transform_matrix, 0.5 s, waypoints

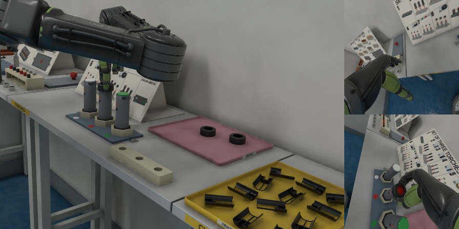R 416 -192 133, 0 0 -100, 78 62 0, 41, tips 15 20 124, 23 75 125, 7 75 125, -10 43 56, -22 42 50. L 390 216 181, 0 -1 -100, -100 0 0, 96, tips 15 12 123, 21 -106 124, 4 -106 125, -13 -107 122, -28 -104 102. Base. Camera -523 -881 422, 85 42 -31, 46 -88 7
right matrix: -0.624 0.782 0.003 0.416 0.782 0.624 0.004 -0.192 0.002 0.005 -1.000 0.133; gripper: 0.041; thumb: 0.015 0.020 0.124; index: 0.023 0.075 0.125; middle: 0.007 0.075 0.125; ring: -0.010 0.043 0.056; little: -0.022 0.042 0.050
left matrix: 0.000 -1.000 0.002 0.390 -1.000 0.000 -0.007 0.216 0.007 -0.002 -1.000 0.181; gripper: 0.096; thumb: 0.015 0.012 0.123; index: 0.021 -0.106 0.124; middle: 0.004 -0.106 0.125; ring: -0.013 -0.107 0.122; little: -0.028 -0.104 0.102
base: 0.000 0.000 0.000

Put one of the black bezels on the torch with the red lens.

right matrix: -0.081 0.997 -0.004 0.416 0.997 0.081 0.004 -0.192 0.004 -0.004 -1.000 0.130; gripper: 0.026; thumb: 0.016 0.037 0.121; index: 0.022 0.066 0.123; middle: 0.006 0.067 0.123; little: -0.021 0.042 0.051
left matrix: 0.000 -1.000 0.002 0.390 -1.000 0.000 -0.005 0.216 0.005 -0.002 -1.000 0.181
